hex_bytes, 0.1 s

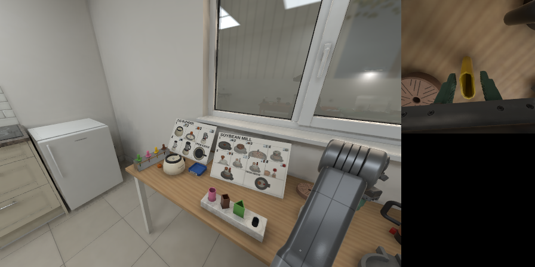R 686 529 453, 0 100 0, 16 0 -99, 42. Base. Camera 595, 0 37 93, 100 0 0

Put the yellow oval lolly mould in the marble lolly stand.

7FF808804800800800FC6800800800
